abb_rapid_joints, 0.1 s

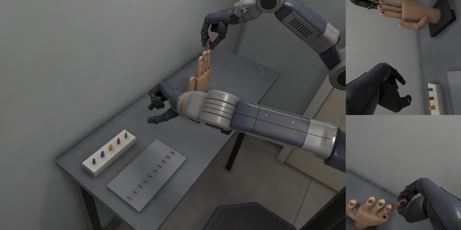R joints -4 6 -15 111 -16 -76 23, 476 -125 247, 13 -1 -99, 99 -10 13, 3, tips 14 37 123, 24 58 126, 5 53 123, -9 40 59, -20 38 54. L joints 43 -21 -31 103 30 -34 -100, 463 177 163, 61 36 -71, -61 78 -13, 16, tips 15 -25 124, 15 -69 125, 6 -43 74, -10 -40 66, -21 -39 59. Torso joints 745. Base. Camera 153 576 650, 38 -61 -69, -80 -59 9
T_ROB_R: MoveAbsJ [-3.6,5.9,-15.5,111.2,-16.2,-76.2,23.4], vmax, fine, tool0;
T_ROB_R: g_MoveTo 3.4;
T_ROB_R: Set_thumb [14.4,37.2,123.5];
T_ROB_R: Set_index [24.1,58.4,126.3];
T_ROB_R: Set_middle [5.3,53.0,123.0];
T_ROB_R: Set_ring [-9.4,39.8,58.8];
T_ROB_R: Set_little [-20.5,38.3,54.3];
T_ROB_L: MoveAbsJ [42.7,-21.1,-31.4,103.5,29.6,-33.8,-100.1], vmax, fine, tool0;
T_ROB_L: g_MoveTo 15.9;
T_ROB_L: Set_thumb [14.6,-25.3,124.1];
T_ROB_L: Set_index [15.2,-69.1,125.5];
T_ROB_L: Set_middle [6.1,-43.4,74.2];
T_ROB_L: Set_ring [-9.6,-40.3,66.1];
T_ROB_L: Set_little [-21.3,-39.3,59.3];
Set_torso [744.9];
Set_base [0.0,0.0,0.0];

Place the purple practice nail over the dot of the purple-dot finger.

T_ROB_R: MoveAbsJ [-4.1,2.1,-15.9,111.7,-18.0,-73.3,24.7], vmax, fine, tool0;
T_ROB_R: g_MoveTo 0.0;
T_ROB_R: Set_thumb [17.4,52.8,118.0];
T_ROB_R: Set_index [20.7,42.1,119.7];
T_ROB_R: Set_middle [5.5,50.6,121.7];
T_ROB_R: Set_ring [-9.5,40.0,59.0];
T_ROB_R: Set_little [-19.9,38.2,54.7];
T_ROB_L: MoveAbsJ [50.2,-18.7,-36.1,101.6,26.1,-35.5,-90.2], vmax, fine, tool0;
T_ROB_L: g_MoveTo 15.4;
T_ROB_L: Set_thumb [14.8,-24.7,124.1];
T_ROB_L: Set_index [15.1,-68.9,125.4];
T_ROB_L: Set_middle [6.0,-43.6,73.8];
T_ROB_L: Set_ring [-9.7,-40.5,65.8];
T_ROB_L: Set_little [-20.8,-39.4,58.9];
Set_base [-0.1,0.1,0.0];
